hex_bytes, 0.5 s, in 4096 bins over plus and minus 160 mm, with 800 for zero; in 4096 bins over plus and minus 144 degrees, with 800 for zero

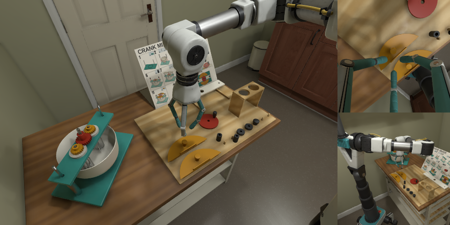R 35 482 413, -1 100 0, 75 1 -66, 32, tips 0 -23 199, 20 11 199, -19 11 199. Base. Camera 616, -3 70 72, 100 5 0

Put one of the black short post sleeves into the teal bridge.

C54AF59CC7FF7FD81FD04800800800800800800800800800800800800
